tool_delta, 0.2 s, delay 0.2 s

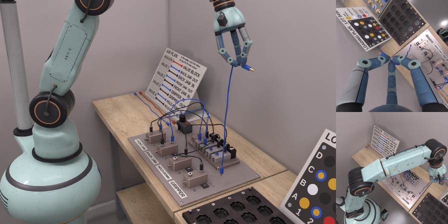R 199 290 926, 26 92 -30, -61 40 69, 8, tips 0 -15 146, 9 5 147, -9 5 147. Camera 755, -1 44 90, 100 2 0

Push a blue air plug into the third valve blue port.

R471498517503500500497t500500500i498499499m502499499
